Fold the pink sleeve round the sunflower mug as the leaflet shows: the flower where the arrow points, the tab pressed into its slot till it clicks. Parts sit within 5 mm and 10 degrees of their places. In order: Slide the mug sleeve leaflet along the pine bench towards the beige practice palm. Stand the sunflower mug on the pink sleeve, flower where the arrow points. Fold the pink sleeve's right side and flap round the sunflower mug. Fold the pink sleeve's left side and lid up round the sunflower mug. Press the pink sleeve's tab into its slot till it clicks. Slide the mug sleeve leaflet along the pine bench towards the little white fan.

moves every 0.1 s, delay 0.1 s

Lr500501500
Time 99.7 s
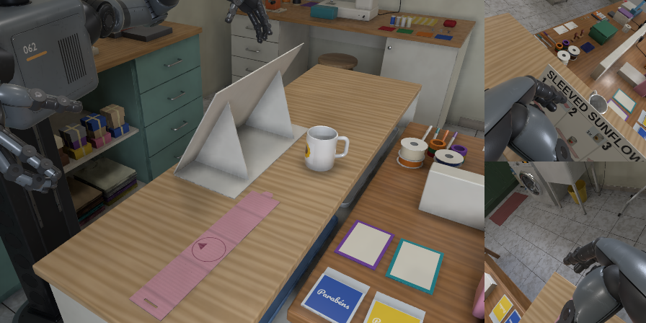C533 R440571372580556520494542409096t517487622i529606624m506607625r482607621e333586369 L507573525501563422415459466096t517513622i529394624m506393625r482393621e426581605

L500499495501503500500t500495502i499506501m500506500r501506500
L501498488502507499500t500489502i499511501m500512500r501512500
L502496479504512498500i499511501m500512500r501512500
L502494470506518498500t500489500i499512500m500512500r501512500
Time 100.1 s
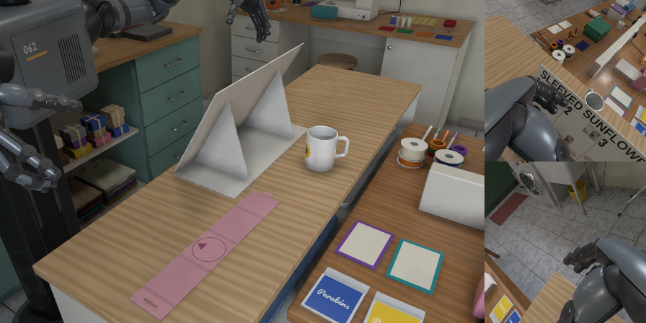C533 R440571372580556520494541409096t517487622i529606624m506607625r482607621e333586369 L507573522496565424413461471087t517506624i528403625m506401625r483402621e427579605

L503493468507520498500t500490500i499512500m500512500r501512500
L503494469506518498500t500490500i499511500m500512500r501511500
L503494473505516498500t500495500i500504500m500505500r500505500
L502495479504513498500t500496500i500503500m500504500r500504500e512470488
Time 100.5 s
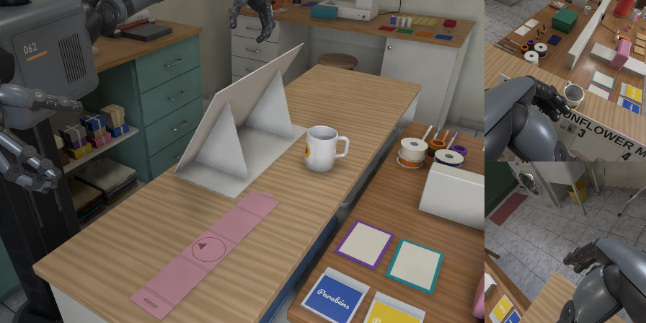C533 R440572371580556520494541409096t517487622i529606624m506607625r482607621e333586369 L507571508478572434407465493061t517494624i527416625m506416625r484416621e434561602

L502495483503511498500t500497500e520502490
L502497482502510498500t500497500e527518488
L502499481503511498500i500501500
L502501475505515498500t500490499i500506499m500504499
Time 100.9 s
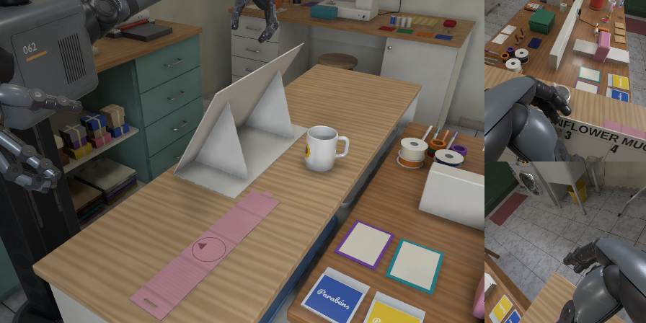C533 R440571372580556520494541409096t517487622i529606624m506607625r482607621e333586369 L508569501469576443406467507056t517490624i527418625m506418625r484418621e443557597

L501502468506519498500t500499500i500501500m500501500
L501508463507520498500i500499500m500499500
L502514463507521497500
L502519464506520497500m500499500
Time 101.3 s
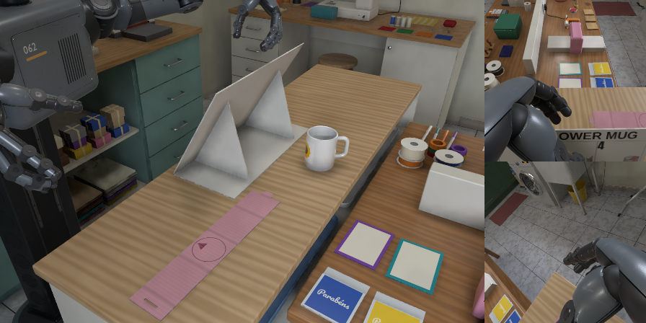C533 R440572371580556520494541409096t517487622i529606624m506607625r482607621e333586369 L508572488458582461410468530052t517488624i527419625m506419624r484418621e459565584

L501522467506519497500
L500520474505515498500
L499516481503510499500
L499509491501505499500
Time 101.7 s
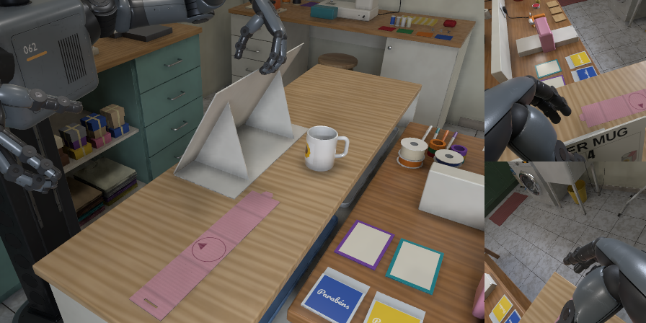C533 R440572371580556520494542409096t517487622i529606624m506607625r482607621e333586369 L509581475452586480420467549054t517489624i527418625m506418624r484418621e469570570

L499503498
hold
hold
L497506502t500497500i500503500m500503500r500503500
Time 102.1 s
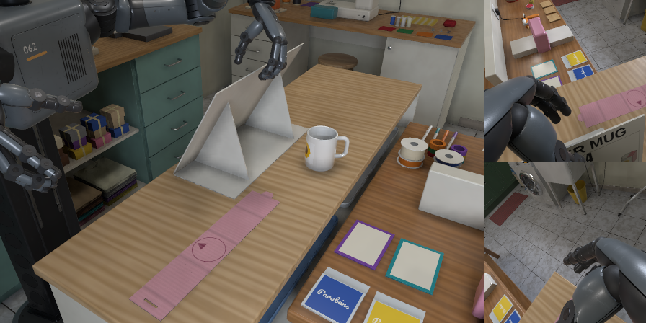C533 R440571372580556520494541409096t517487622i529606624m506607625r482607621e333586369 L508582474453586481421467551054t517489624i527418625m506418624r484418621e470571568

L494513503t500492500i499508500m500508500r501508500
L492517504t500496500i500502500m500501500r500506500
L492517504t501483497i499509499m500504499r500505500
L493516503t500498500i500503500m500503500r500503500
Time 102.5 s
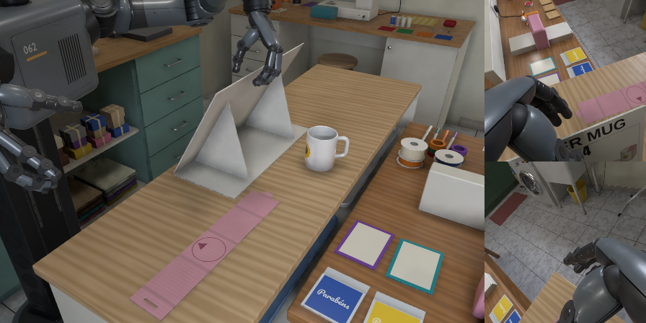C533 R440572371580556520494542409096t517487622i529606624m506607625r482607621e333586369 L506588475453586481421468551044t517483624i526423625m506422624r485424621e468573571

L493514502t499497500i500505500r500504500
L495509502t499502501m500504501
L498503501t500495500i500503500m500501500
Lt502480495i499511498m500505499
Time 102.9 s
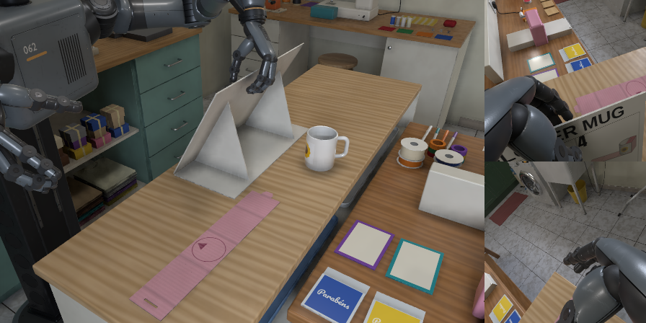C533 R440572371580556520494542409096t517487622i529606624m506607625r482607621e333586369 L503593476453586481421467551035t517479624i526428625m506427625r485428621e466575574

Lt500497500i500502500m500502500
Li500501500m500502500r500503500
Lt499504502i500501501m500504500r500505500
Lm500505500r500505500
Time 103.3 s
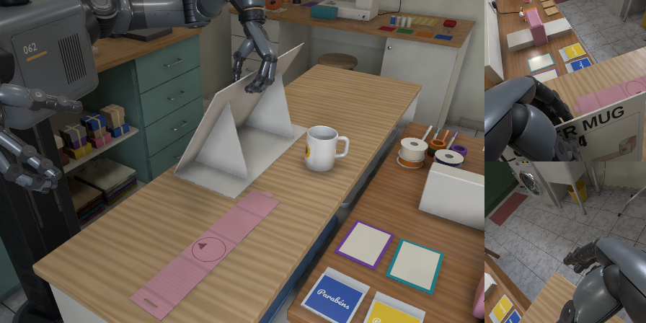C533 R440572371580556520494542409096t517487622i529606624m506607625r482607621e333586369 L503593476453586481421467551025t517472623i525432624m506429624r485430621e466575574

Lt500497500i500504500r500505500
Lt500496500i500505500m500504500r500505500
Li500505500m500505500r500505500
Lt500497500r500505500
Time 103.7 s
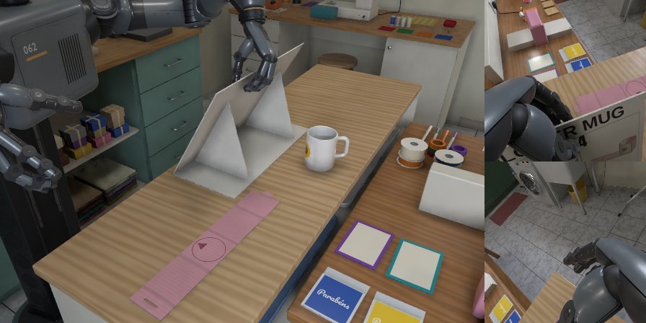C533 R440571372580556520494542409096t517487622i529606624m506607625r482607621e333586369 L503593476453586481421467551016t517469623i525437625m506435624r486436621e466575574

Lt500496500i500505500m500505500r500505500
Li500505500m500505500r500505500
Lt500496500i500505500m500505500r500505500
Lt500496500i500505500m500505500r500505500
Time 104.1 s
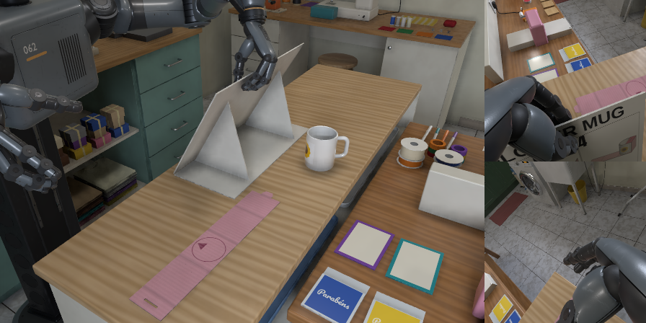C533 R440571372580556520494542409096t517487622i529606624m506607625r482607621e333586369 L503592476453586481421467551007t517465623i524443625m506441624r486442621e466575574

Lt500496500i500505500m500505500r500505500
Lt500501500m500505500r500504500
Lt500497499i500503499m500500499r500505500
Lt501489496i499507497m500501499
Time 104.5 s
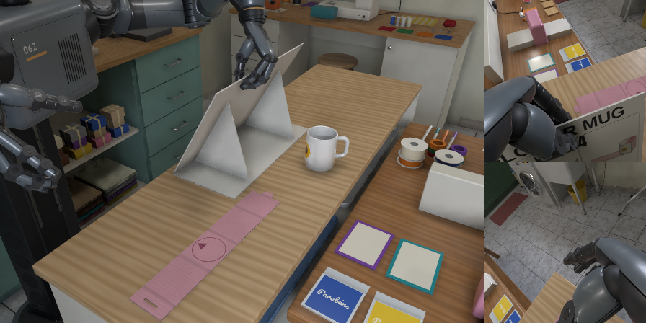C533 R440571372580556520494542409096t517487622i529606624m506607625r482607621e333586369 L503592476453586481421467551001t517464624i524446625m506447625r487448621e466575574

Lt502480493i499510496m500503498
Lt502478492i499511495m500504498r500504498
Lr500505498
Li499512494m500504498
Li499512495
hold
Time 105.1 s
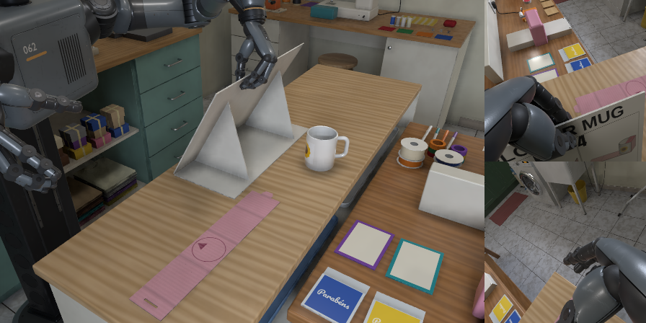C533 R440571372580556520494542409096t517487622i529606624m506607625r482607621e333586369 L503592476453586481421467551000t517462623i524447624m506447623r487449622e466575574

L501500501
L503499504
L505498508
L511498517
L516498526
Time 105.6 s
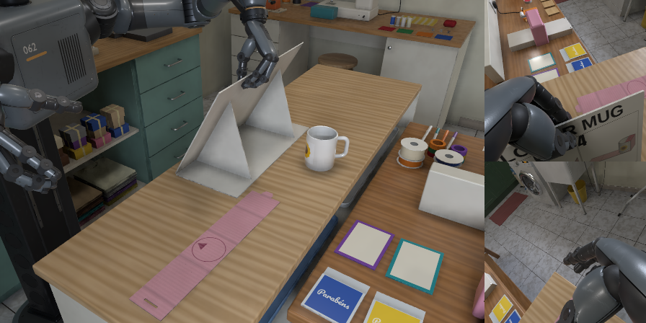C533 R440572371580556520494542409096t517487622i529606624m506607625r482607621e333586369 L504592477452586481421467551000t517461623i524447625m506447623r487449622e466575574

L520498531
L521500533
L522500535e491493513
L521499535
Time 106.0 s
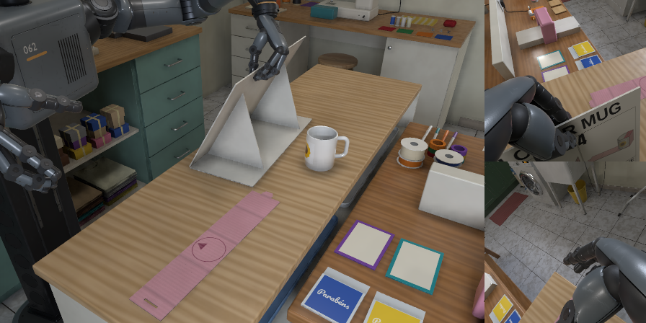C533 R440571372580556520494542409096t517487622i529606624m506607625r482607621e333586369 L512592490453586481421468551000t517461623i524446625m506447623r487450622e462574579

L522497534
L523499534
L522500533
L522500533
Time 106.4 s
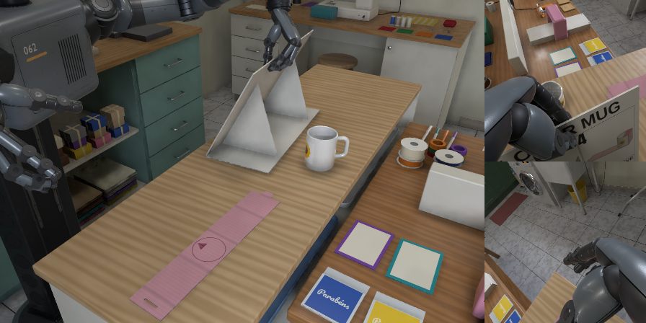C533 R440571372580556520494542409096t517487622i529606624m506607625r482607621e333586369 L522592505452586481421468551000t517461623i524446625m506448623r487450622e460571583

L521500534
L520500534
L520500534
L521499534t503481493i499514494m500503499r500505498
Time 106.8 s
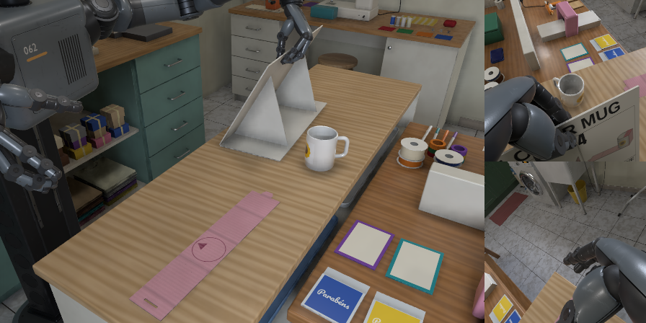C533 R440571372580556520494542409096t517487622i529606624m506607625r482607621e333586369 L531592520452586481421467551000t517461623i524446625m506448623r487450621e460571583

L521499534
L521500533
L520501531
L518500528
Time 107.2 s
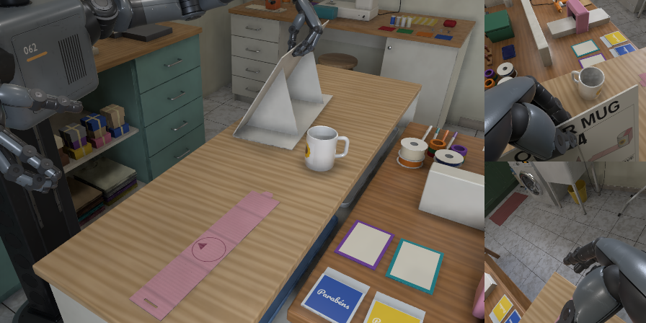C533 R440571372580556520494542409096t517487622i529606624m506607625r482607621e333586369 L540592534452586481421467551000t517461623i524446625m506448624r487451621e462570580

L512500520
L507501512
hold
L500500502
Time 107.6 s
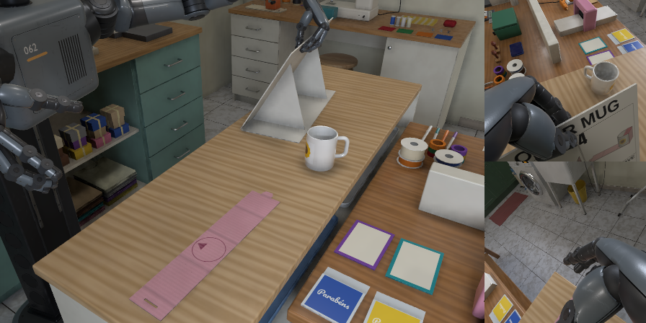C533 R440572372580556520494542409096t517487622i529606624m506607625r482607621e333586369 L546592543452586481421467551000t518461623i524446625m506448624r487452621e465569576

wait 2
L500500500
Rm500493500r500499500
Rm500467495r502480501
Rm500444474r504448488
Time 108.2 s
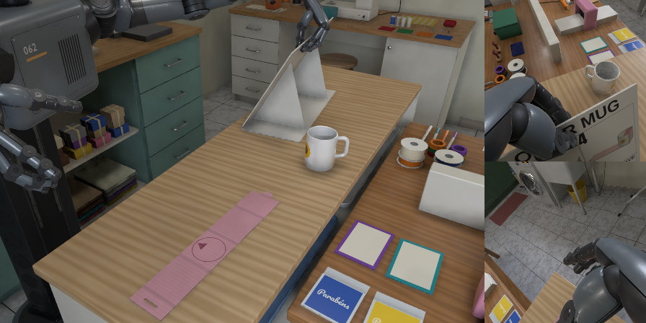C533 R440572371580556520494542409096t517487622i529606624m506603625r482606621e333586369 L546592544452586481421467551000t518461623i524446625m506448624r487452621e465569576

Ri500499500m500447458r505437459
Rm500470460r503456448
Rm500490476r501483459
hold
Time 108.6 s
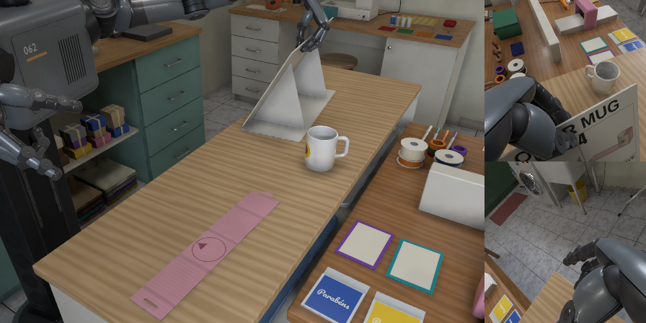C533 R440571372580556520494542409071t517487622i529605624m506545583r487541578e333586369 L546592544452586481421467551000t518461623i524446625m506448624r487452621e465569576

Rm500499494r500499494
R500501500t500502501i499492502m500500496r500500497 Lt501486495i499511496m500502499r500502499
R501505499498498500500t500508502i499490502 Lt500495499i500504499m500501500r500501500
R502510497496495500500t500511502 Lt500501500i500499500m500499500r500499500
